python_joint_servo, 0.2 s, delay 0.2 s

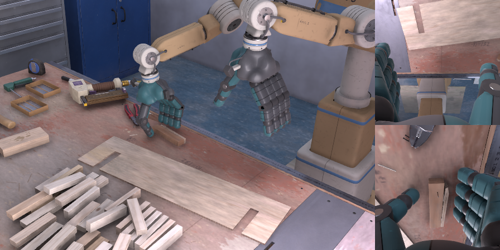R joints 33 33 39 -143 85 -14, 517 -490 33, -9 14 -99, -99 8 10, 68, tips 0 -48 180, 43 45 183, 14 45 183, -14 45 183, -43 45 183. L joints 68 -13 45 4 -107 119, 626 -60 295, 0 0 -100, 0 -100 0, 156, tips 0 97 180, 43 -93 183, 14 -93 183, -14 -93 183, -43 -93 183. Torso joints 680. Camera 1590 529 886, -67 -55 -50, -65 76 3
right.servo_j([0.569, 0.579, 0.677, -2.491, 1.476, -0.238])
right.gripper.move(0.068)
right.move_thumb(0.000, -0.048, 0.180)
right.move_index(0.043, 0.045, 0.183)
right.move_middle(0.014, 0.045, 0.183)
right.move_ring(-0.014, 0.045, 0.183)
right.move_little(-0.043, 0.045, 0.183)
left.servo_j([1.181, -0.221, 0.781, 0.077, -1.864, 2.076])
left.gripper.move(0.156)
left.move_thumb(0.000, 0.097, 0.180)
left.move_index(0.043, -0.093, 0.183)
left.move_middle(0.014, -0.093, 0.183)
left.move_ring(-0.014, -0.093, 0.183)
left.move_little(-0.043, -0.093, 0.183)
torso.move(0.680)

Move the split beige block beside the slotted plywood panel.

right.servo_j([0.572, 0.578, 0.666, -2.493, 1.475, -0.240])
right.gripper.move(0.046)
right.move_thumb(0.000, -0.036, 0.180)
right.move_index(0.043, 0.033, 0.183)
right.move_middle(0.014, 0.033, 0.183)
right.move_ring(-0.014, 0.033, 0.183)
right.move_little(-0.043, 0.033, 0.183)
left.servo_j([1.183, -0.221, 0.778, 0.078, -1.863, 2.076])
